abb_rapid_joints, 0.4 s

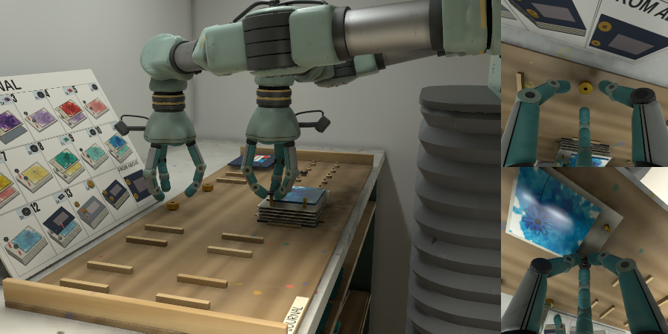R joints 76 5 -82 92 -146 120 134, 454 55 65, 0 0 -100, 0 100 0, 14, tips 0 -14 146, 13 7 146, -14 8 146. L joints 84 1 -92 36 -123 100 -39, 651 56 50, 0 0 -100, 72 -69 0, 48, tips 0 32 147, 27 -16 147, -28 -16 147. Torso joints 339. Base. Camera 201 937 325, 31 -92 -23, -95 -32 0
T_ROB_R: MoveAbsJ [75.6,5.1,-81.9,92.4,-145.5,119.9,134.2], vmax, fine, tool0;
T_ROB_R: g_MoveTo 13.9;
T_ROB_R: Set_thumb [0.0,-14.4,145.8];
T_ROB_R: Set_index [12.6,7.0,145.6];
T_ROB_R: Set_middle [-13.9,7.9,145.9];
T_ROB_L: MoveAbsJ [83.8,0.9,-92.5,36.5,-122.8,100.1,-38.9], vmax, fine, tool0;
T_ROB_L: g_MoveTo 47.9;
T_ROB_L: Set_thumb [0.0,32.0,146.6];
T_ROB_L: Set_index [27.4,-16.0,146.7];
T_ROB_L: Set_middle [-27.8,-16.0,146.8];
Set_torso [339.5];
Set_base [0.0,0.0,0.0];

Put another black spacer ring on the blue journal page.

T_ROB_R: MoveAbsJ [75.3,5.2,-82.0,92.6,-145.7,119.7,134.4], vmax, fine, tool0;
T_ROB_R: g_MoveTo 0.0;
T_ROB_R: Set_thumb [0.0,-9.9,143.9];
T_ROB_R: Set_index [6.9,4.6,142.8];
T_ROB_R: Set_middle [-8.2,4.7,142.9];
T_ROB_L: g_MoveTo 47.8;
T_ROB_L: Set_thumb [0.0,32.7,146.7];
T_ROB_L: Set_index [27.2,-15.5,146.8];
T_ROB_L: Set_middle [-28.1,-16.3,146.9];
Set_base [0.2,0.0,0.0];
